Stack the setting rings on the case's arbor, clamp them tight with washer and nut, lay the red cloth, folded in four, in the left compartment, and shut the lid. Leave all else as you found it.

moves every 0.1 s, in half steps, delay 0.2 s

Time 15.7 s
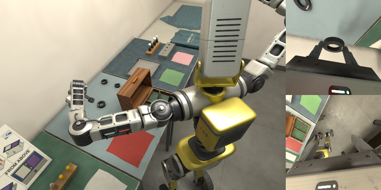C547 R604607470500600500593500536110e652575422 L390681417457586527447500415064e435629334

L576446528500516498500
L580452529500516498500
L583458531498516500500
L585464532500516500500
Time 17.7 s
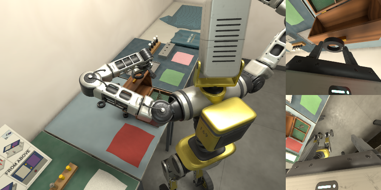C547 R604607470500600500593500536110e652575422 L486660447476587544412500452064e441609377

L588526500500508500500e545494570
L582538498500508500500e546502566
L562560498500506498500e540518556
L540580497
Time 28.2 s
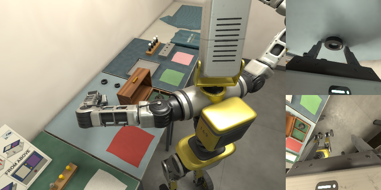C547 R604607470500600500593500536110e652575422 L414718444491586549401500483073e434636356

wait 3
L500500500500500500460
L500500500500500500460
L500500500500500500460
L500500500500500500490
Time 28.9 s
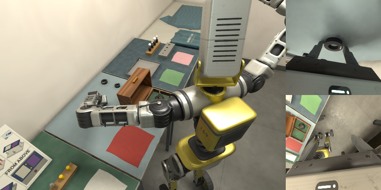C547 R604607470500600500593500536110e652575422 L414719444491586549401500483056e434636356

L500500500500500500490
L500500500500500500490
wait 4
L500476500
L498450498
L498426500e497474479
L502414500500498500500e497470477
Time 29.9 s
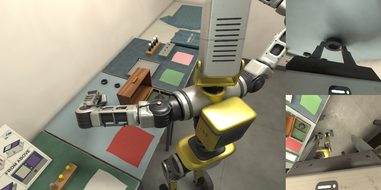C547 R604607470500600500593500536110e652575422 L414715444491587549401500483056e434635356

L508408502
L512408501500498498500
L516408502500498498500
L520408501500496500500
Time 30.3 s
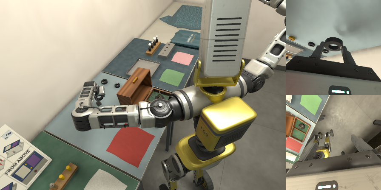C547 R604607470500600500593500536110e652575422 L415697444491587549402500482056e433630350

L529412500
L537414500500496500500
L544418498500494500500
L552426496500494500500
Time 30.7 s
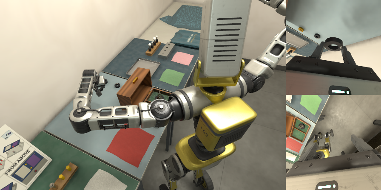C547 R604607470500600500593500536110e652575422 L420677444490587549402500479056e434626346

L564440496500494500500
L576454499500494500500
L583468503500494500500e501478515
L587480506500494500500
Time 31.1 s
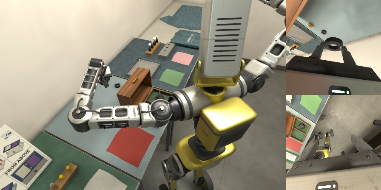C547 R604607470500600500593500536110e652575422 L433662443487587548403500474056e434624345

L591486507500494498500
L591490507500492498500
L591490507498492500500
L590490508500494500500
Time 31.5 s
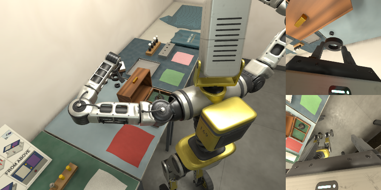C547 R604607470500600500593500536110e652575422 L452658444485586548405500469056e434619350

L591494507500494500500e513466558
L591498505500494498500e519464562
L591502505500496500500e523468569
L591506505500496500500e528472574
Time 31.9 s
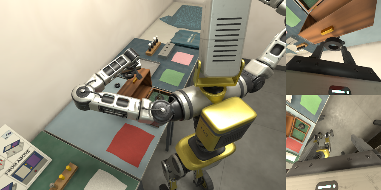C547 R604607470500600500593500536110e652575422 L473656446482587547407500464056e436613363

L592512503e536474576
L590518500500498498500e544480578
L588524500500496498500e548484579
L584530501500496500500e552486578
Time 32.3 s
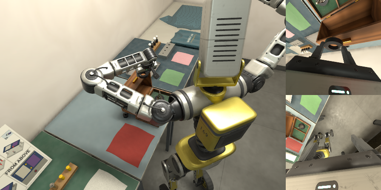C547 R604607470500600500593500536110e652575422 L493658446481587546408500462056e442607379

L571546502
L555564500500498500500
L537578498
L521586499
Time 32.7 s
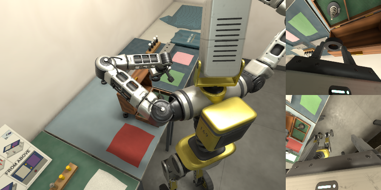C547 R604607470500600500593500536110e652575422 L510667447479587546409499460056e454605396

L513588499
L506590499e513548525
L502590500e510550521
L500584500e507552516
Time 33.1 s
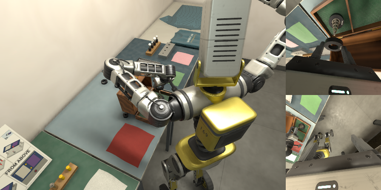C547 R604607470500600500593500536110e652575422 L515687446479587546409500459056e459615406

L498566498e504544509
L498544498e503530505
L500520500e502512502
Le503500503
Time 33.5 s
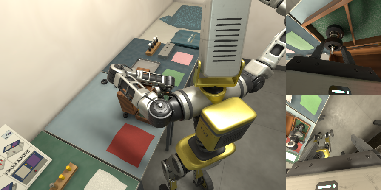C547 R604607470500600500593500536110e652575422 L515704446479587546409500459056e461626410

Re502496500
hold
hold
hold
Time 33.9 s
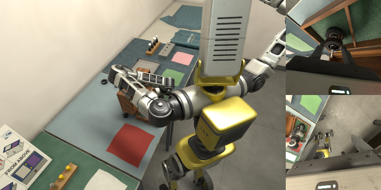C547 R604607470500600500593500536110e653575422 L515706446479587545409500459056e461627410

hold
L502506500
L502512502
L502514502
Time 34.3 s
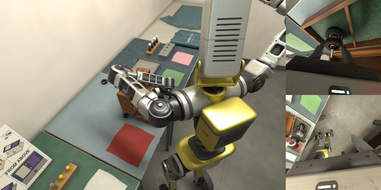C547 R604607470500600500593500536110e652575422 L515705447479587546409500459056e461627410

L502512502
hold
L500502500
hold
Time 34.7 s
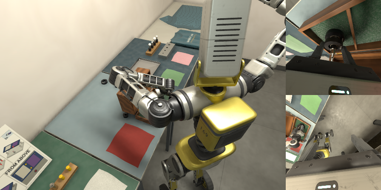C547 R604607470500600500593500536110e652575422 L515708447479587546409500459056e462630411

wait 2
L500502500
L500506500
L500508498
L500508500
